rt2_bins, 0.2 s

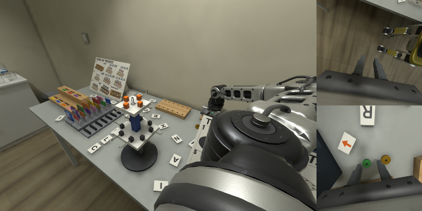R 127 -659 806, 2 1 -100, 100 -5 2, 44. L 341 124 1075, 1 -17 -98, -100 -5 0, 26. Base. Head -58 33. Camera 87 -76 1272, 45 -71 -54, -85 -53 0

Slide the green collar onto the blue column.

0 124 127 121 127 131 130 153 128 128 128 128 128 128 195 128 128 128 128 128
